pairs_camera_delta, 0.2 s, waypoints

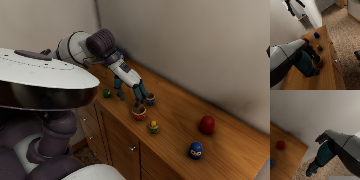R 380 58 452, 4 78 63, 72 -46 52, 119, tips 21 -13 152, 30 130 154, 6 130 155. L -20 40 781, 6 78 62, -89 -25 39, 50, tips 21 -23 153, 34 -93 155, 9 -93 155. Base. Camera 608, -4 -78 -62

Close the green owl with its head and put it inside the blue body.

R: position x=+0 y=+0 z=+0 rotation rx=-0.2 ry=+0.1 rz=+0.0 | L: position x=-70 y=-48 z=+64 rotation rx=+0.0 ry=-0.1 rz=+0.6 grip=+1 thumb thumb_x=+0 thumb_y=+1 thumb_z=+0 index index_x=+0 index_y=+0 index_z=+0 middle middle_x=+0 middle_y=+0 middle_z=+0 | base forward=+0 left=+0 turn_left=+0.0
